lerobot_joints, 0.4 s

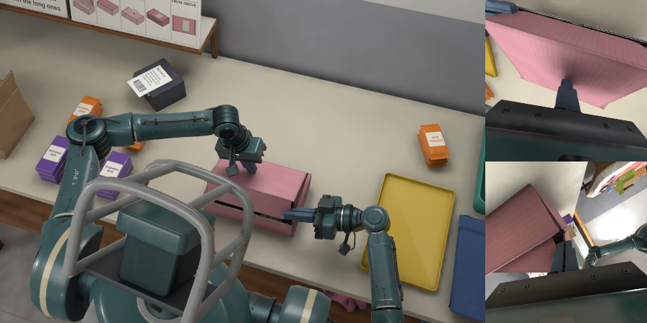R joints 18 33 -20 95 110 -78 -57, 419 -103 108, -7 97 -24, -95 1 31, 2. L joints 86 24 -90 90 86 -72 66, 503 21 130, 11 -25 -96, 1 97 -25, 0. Torso joints 369. Base. Camera -224 -235 1305, 52 20 -83, 32 -95 -3
{"right_j1.pos": 18.0, "right_j2.pos": 33.2, "right_j3.pos": -19.9, "right_j4.pos": 94.9, "right_j5.pos": 110.2, "right_j6.pos": -77.9, "right_j7.pos": -57.1, "right_grip.pos": 2, "left_j1.pos": 85.8, "left_j2.pos": 24.2, "left_j3.pos": -90.4, "left_j4.pos": 89.9, "left_j5.pos": 86.3, "left_j6.pos": -72.3, "left_j7.pos": 66.1, "left_grip.pos": 0, "t1.pos": 369.2, "forward.pos": 0.0, "left.pos": 0.0, "turn_left.pos": 0.0}

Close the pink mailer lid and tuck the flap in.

{"right_j1.pos": 14.8, "right_j2.pos": 32.4, "right_j3.pos": -18.5, "right_j4.pos": 95.5, "right_j5.pos": 107.6, "right_j6.pos": -76.0, "right_j7.pos": -68.7, "right_grip.pos": 0, "left_j1.pos": 85.0, "left_j2.pos": 24.3, "left_j3.pos": -91.1, "left_j4.pos": 90.3, "left_j5.pos": 85.9, "left_j6.pos": -71.9, "left_j7.pos": 66.4, "left_grip.pos": 0, "t1.pos": 369.1, "forward.pos": 0.0, "left.pos": 0.0, "turn_left.pos": 0.0}
